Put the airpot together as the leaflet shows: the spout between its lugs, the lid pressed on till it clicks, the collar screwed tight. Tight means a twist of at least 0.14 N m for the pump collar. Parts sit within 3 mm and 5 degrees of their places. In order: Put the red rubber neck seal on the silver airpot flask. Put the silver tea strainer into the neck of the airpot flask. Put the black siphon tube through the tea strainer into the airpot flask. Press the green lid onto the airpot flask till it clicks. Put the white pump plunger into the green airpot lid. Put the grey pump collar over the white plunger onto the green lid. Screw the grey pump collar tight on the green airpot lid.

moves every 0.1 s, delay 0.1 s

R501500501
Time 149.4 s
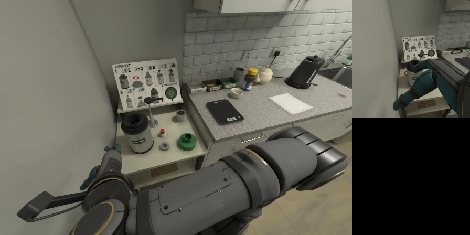C545 R452581285427566517522499598080t513490603i518589604m503589605e556554276

R497499505502498501500
R492498512504494502500
R485496521508490504500
R480495529510486506500
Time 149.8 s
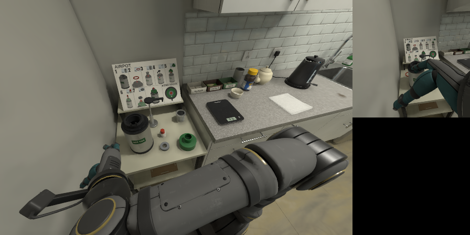C545 R448580289425564516516494599080t513490603i518589604m503589605e557554277

R477494534513484507500
R476493538514482507500
R478493541515481507500
R480494544515481507500e507503504
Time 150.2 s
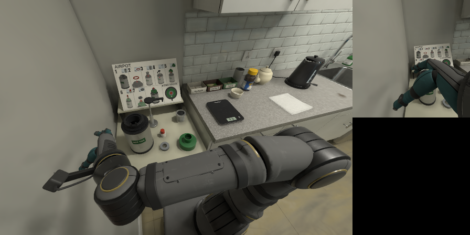C545 R441578299419557511500481598080t513490603i518589604m503589605e559555277

R485495551515481506500e505503504
R489496559515482505500e502502505
R497498566513484503500e500501506
R504500570510488501500e498501509
